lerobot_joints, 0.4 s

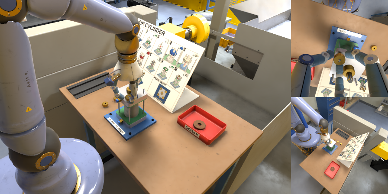R joints 0 0 5 121 0 59 -64, 393 30 165, 0 0 -100, 36 93 0, 29, tips 0 -22 146, 19 11 146, -19 11 147. Torso joints 503. Base. Camera 1 -407 646, 57 52 -64, 69 -72 3
{"j1.pos": 0.1, "j2.pos": 0.2, "j3.pos": 5.2, "j4.pos": 120.6, "j5.pos": 0.0, "j6.pos": 59.3, "j7.pos": -64.0, "grip.pos": 20, "thumb_x.pos": 0.0, "thumb_y.pos": -22.3, "thumb_z.pos": 146.2, "index_x.pos": 19.4, "index_y.pos": 11.0, "index_z.pos": 146.3, "middle_x.pos": -19.2, "middle_y.pos": 11.1, "middle_z.pos": 147.0, "t1.pos": 503.4, "forward.pos": 0.0, "left.pos": 0.0, "turn_left.pos": 0.0}

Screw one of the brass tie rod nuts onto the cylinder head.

{"j1.pos": 0.1, "j2.pos": 0.1, "j3.pos": 5.2, "j4.pos": 120.6, "j5.pos": 0.0, "j6.pos": 59.3, "j7.pos": -64.0, "grip.pos": 6, "thumb_x.pos": 0.0, "thumb_y.pos": 8.0, "thumb_z.pos": 128.6, "index_x.pos": -17.1, "index_y.pos": -9.3, "index_z.pos": 117.5, "middle_x.pos": 18.8, "middle_y.pos": -10.6, "middle_z.pos": 116.4, "t1.pos": 503.4, "forward.pos": 0.0, "left.pos": 0.0, "turn_left.pos": 0.0}
